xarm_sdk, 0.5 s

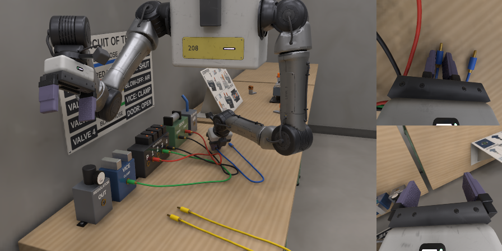R 636 -133 392, 44 20 -87, 90 -9 43, 94. L -165 -67 21, -43 -36 -83, -64 77 0, 19. Base. Camera 1178 352 585, -88 -36 -32, -37 93 -2
right.set_servo_cartesian([636.4, -132.5, 392.5, 153.6, -12.7, 90.2])
right.set_gripper_position(850)
left.set_servo_cartesian([-164.8, -67.2, 20.6, -179.9, -34.3, -140.1])
left.set_gripper_position(168)
base.move(0.0, 0.0, 0.0)

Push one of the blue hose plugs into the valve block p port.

right.set_servo_cartesian([636.2, -133.0, 392.5, 153.6, -12.7, 90.1])
left.set_servo_cartesian([-165.0, -67.2, 19.6, -179.9, -34.3, -140.0])
left.set_gripper_position(0)
base.move(-0.1, 0.0, 0.0)
